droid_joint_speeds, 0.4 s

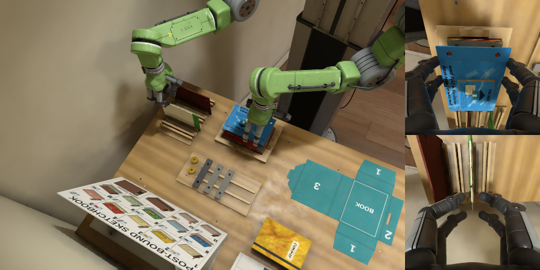R joints 14 -21 76 47 135 127 109, 473 -294 151, 0 0 -100, 98 21 0, 20, tips 19 -18 146, 18 18 147, -18 18 146, -18 -18 147. L joints -37 -19 31 93 133 131 3, 337 -1 75, 1 -2 -100, 98 22 1, 103, tips 18 61 147, 18 -59 147, -18 -59 147, -18 60 147. Torso joints 841. Base. Camera 779 252 1014, -28 -36 -89, -66 75 -9

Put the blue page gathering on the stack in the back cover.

[0.00, 0.00, 0.00, 0.00, 0.00, 0.00, 0.00, 0.85, 0.000, 0.000, 0.000, 0.000, 0.000, 0.000, 0.000, 0.000, 0.000, 0.000, 0.000, 0.000, 0.03, -0.01, -0.02, 0.02, 0.04, -0.04, 0.00, 0.30, 0.000, 0.000, 0.000, 0.000, 0.000, 0.000, 0.000, 0.000, 0.000, 0.000, 0.000, 0.000, 0.000, 0.000, 0.000, 0.000]
